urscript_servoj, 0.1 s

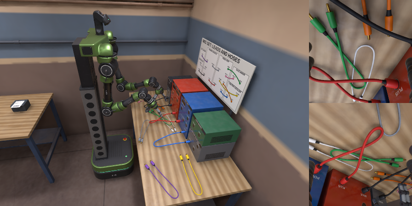R joints 14 -13 140 -4 -84 -148, 421 -270 183, 20 23 -95, -76 65 0, 126, tips 0 -75 146, 12 74 146, -12 74 147. L joints -30 11 105 -19 -79 -139, 533 -11 123, 3 -16 -99, 98 18 0, 126, tips 0 75 146, 12 -74 147, -12 -74 147. Torso joints 631. Base. Camera 160 -1372 1061, 19 80 -56, 98 -20 4
servoj([0.2503, -0.2274, 2.4429, -0.0686, -1.4627, -2.5892]) # right
rq_move(0) # right
set_thumb([0.000, -0.075, 0.146]) # right
set_index([0.012, 0.074, 0.146]) # right
set_middle([-0.012, 0.074, 0.147]) # right
servoj([-0.5180, 0.1866, 1.8252, -0.3333, -1.3724, -2.4272]) # left
rq_move(0) # left
set_thumb([0.000, 0.075, 0.146]) # left
set_index([0.012, -0.074, 0.147]) # left
set_middle([-0.012, -0.074, 0.147]) # left
set_torso([0.631])
set_base([0.000, 0.000, 0.0000])

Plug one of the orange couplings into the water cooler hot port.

servoj([0.2420, -0.2276, 2.4452, -0.0746, -1.4649, -2.5836]) # right
rq_move(1) # right
set_index([0.012, 0.074, 0.147]) # right
servoj([-0.5141, 0.1842, 1.8284, -0.3301, -1.3718, -2.4303]) # left
set_base([0.000, -0.001, 0.0001])
